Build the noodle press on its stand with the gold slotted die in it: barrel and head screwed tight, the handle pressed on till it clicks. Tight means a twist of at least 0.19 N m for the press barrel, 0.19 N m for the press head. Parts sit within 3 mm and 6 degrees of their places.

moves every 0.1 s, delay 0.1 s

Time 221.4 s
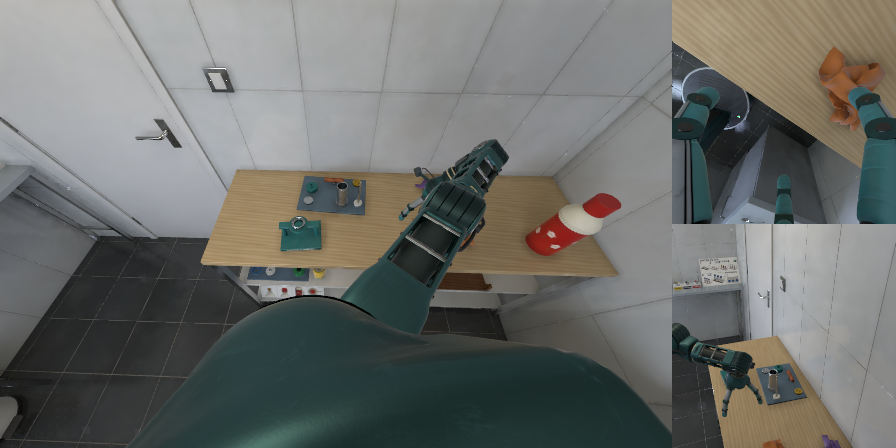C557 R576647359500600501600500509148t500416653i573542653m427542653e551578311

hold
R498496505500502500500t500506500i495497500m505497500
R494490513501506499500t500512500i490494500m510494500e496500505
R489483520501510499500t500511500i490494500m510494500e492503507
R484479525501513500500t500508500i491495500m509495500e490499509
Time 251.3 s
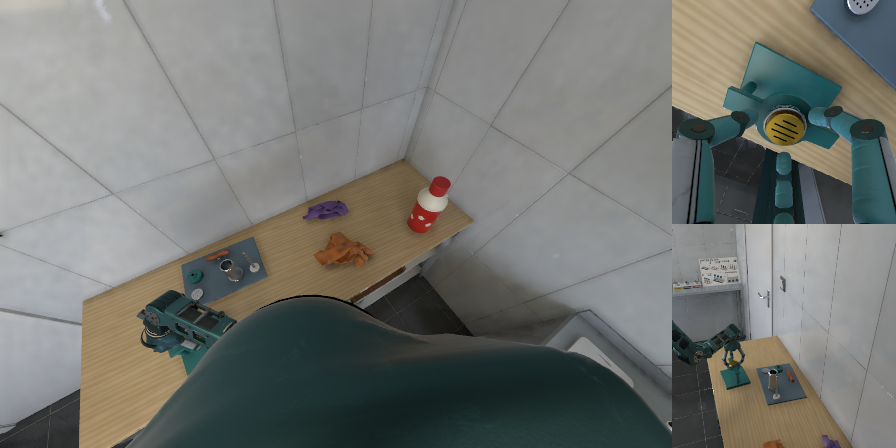C557 R384697276500600500585500552063t500460653i535520652m465520652e460636261

R506475523502502506500
R509478534504503509500
R511483542505503512500
R512488545506503512500
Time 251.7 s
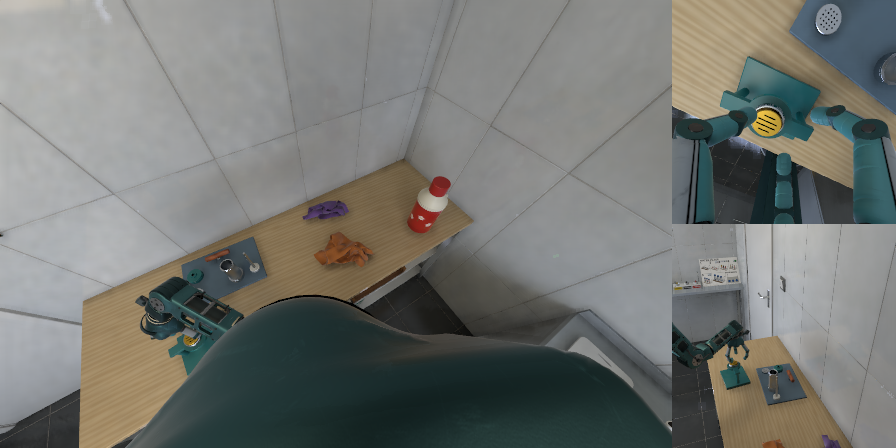C557 R386687285491600503587506550067t500458653i536521652m464521653e465638263

R512491546507504510500
R511494546506504507500
R511496547504504503500
R511497548503504500500
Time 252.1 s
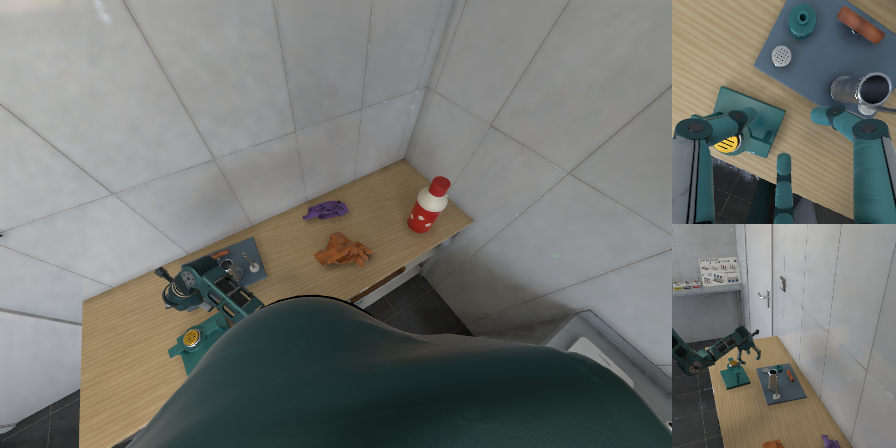C557 R390683305476596513587515546067t500458653i536521652m464521653e471639267

R510499548502504498500
R510502546502503497500
R510504543501503498500
R508506534
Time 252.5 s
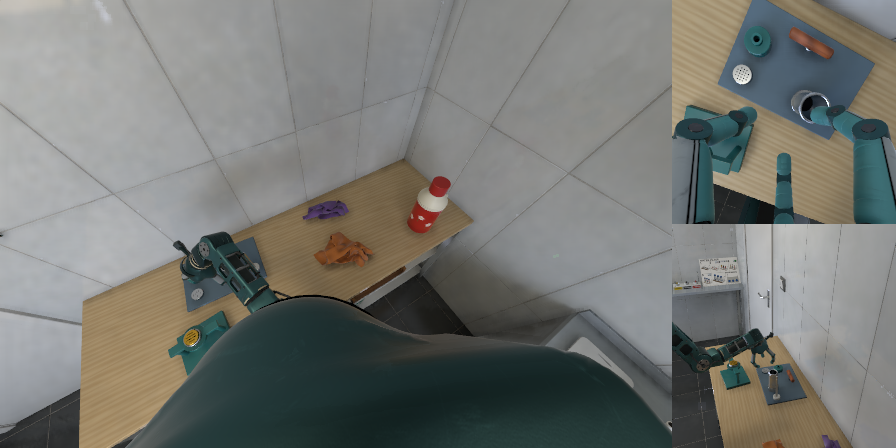C557 R395683326479596517590512542067t500458653i536521652m464521653e469635276

R505508523500502499500
R503506512
R501503504
hold
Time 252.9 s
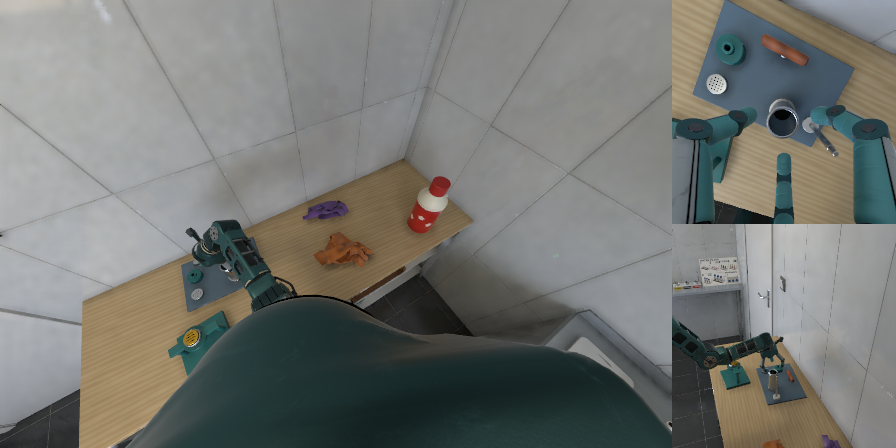C557 R398686337481597517591511539067t500458653i536521652m464521653e467632283

hold
R500501499
R500509498
R500517497500499500500
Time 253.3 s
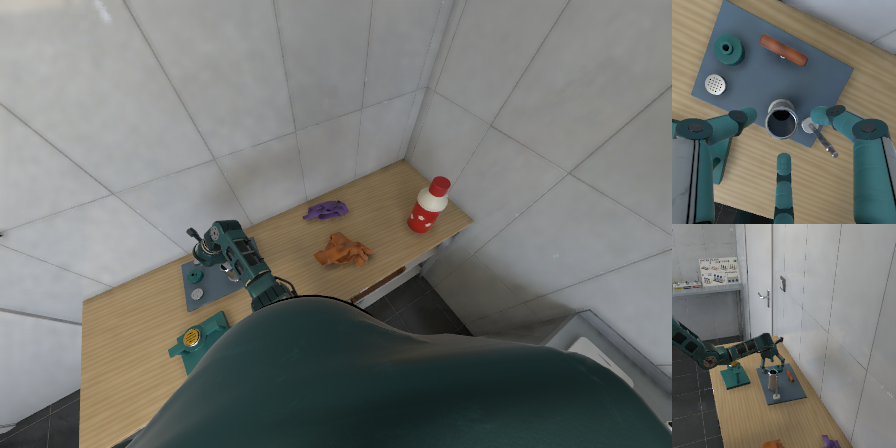C557 R398687337481596518591511539067t500458653i536521652m464521653e467632283

R500521497
R500521498
R500520499
R500518500
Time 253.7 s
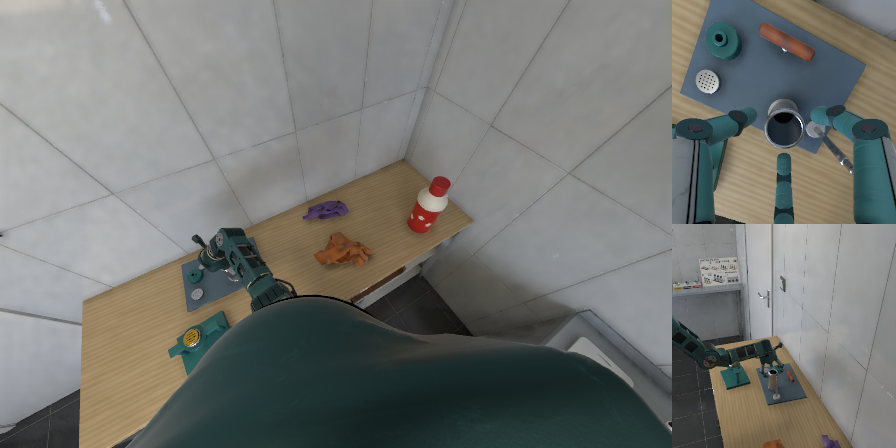C557 R398696336481597517591511540067t500458653i536521652m464521653e467632283

R500517500
R500515500
R500509500
hold
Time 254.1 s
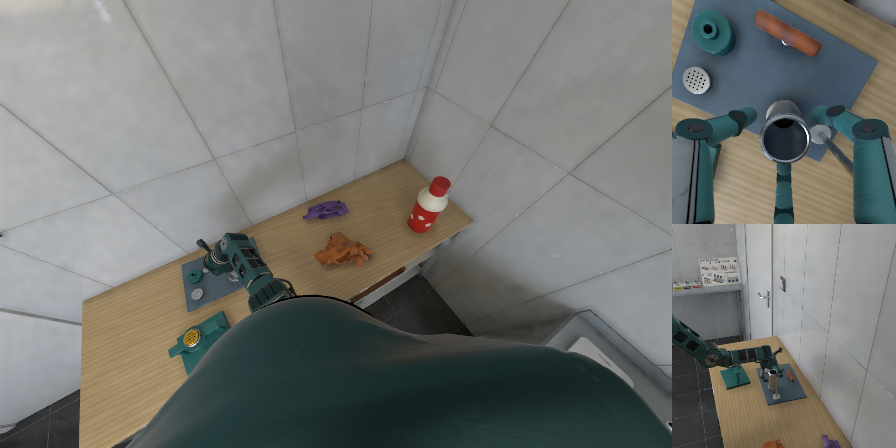C557 R398703336481597517591511540067t500458653i536521652m464521653e466630285

hold
Rt500503500i498499500m503498500
Rt500509500i493496500m507496500
Rt500512500i490494500m511494500
Rt500511500i490494500m510494500
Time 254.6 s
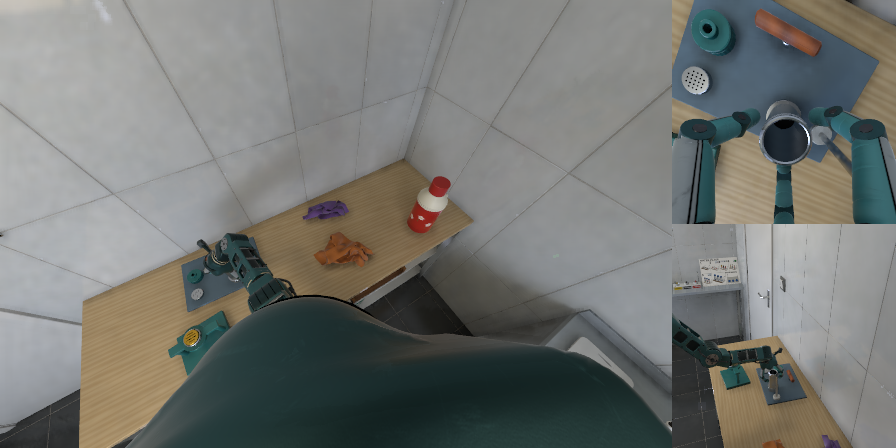C557 R397703336480596518591511540057t500464653i533519652m468518653e465630285

Rt500506498i493496498m508495498
Rt500513495i483490493m517490493
Rt500522490i473484485m527484485
Rt500523490i471483484m528484484
R500497501
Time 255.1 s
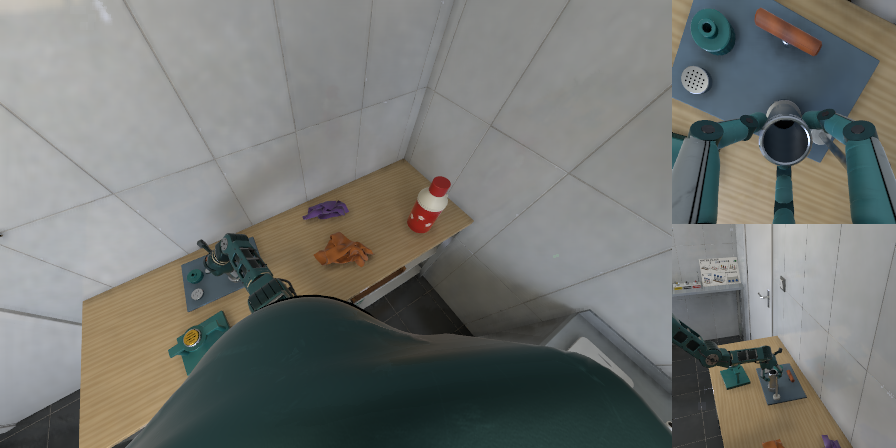C557 R398703336481597517591511540044t500471652i527516652m474515652e466630285

R500488500500498500500
R499478497500496500500
R498468490500490500500
R497461480500485499500
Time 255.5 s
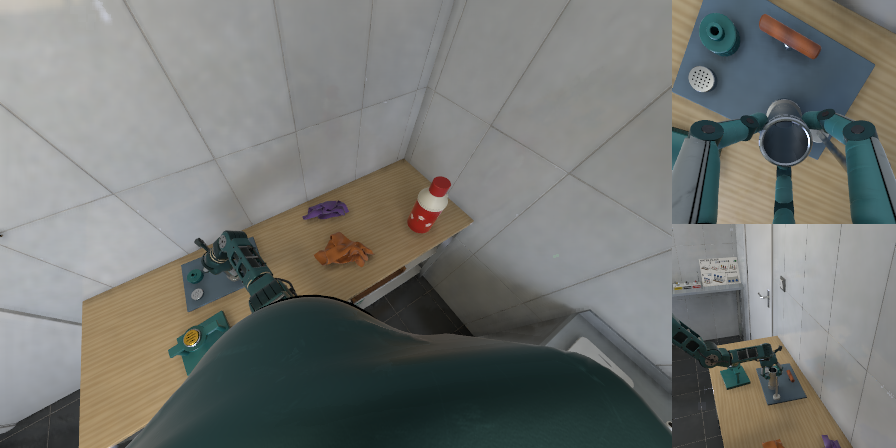C557 R397698336480597517590511543043t500471651i527516652m475515652e466631284

R494463471500482499500
R492468465499481499500
R492474462499481499500
R491478461499481499500
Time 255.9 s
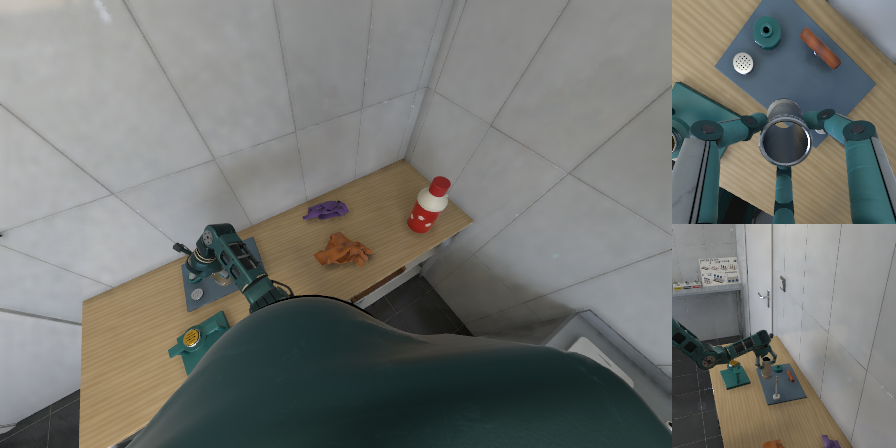C557 R395683324477597511576510564043t500471651i527516652m475515652e466633281

R491481460499481499500
R491483460500481499500
R491485459500480499500
R491487460499481499500
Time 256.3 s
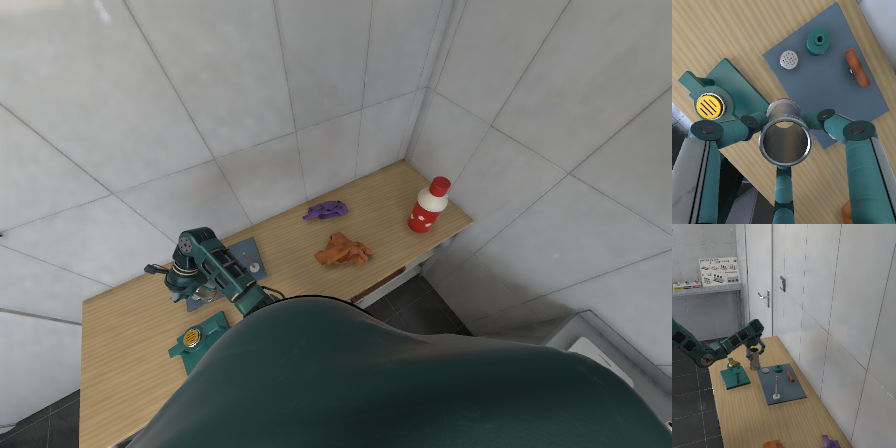C557 R391675307476597505555509583043t500471651i527516652m475515652e463633276

R490489460499481499500
R490491460499481500500
R491494461499482500500
R493498463500483499500
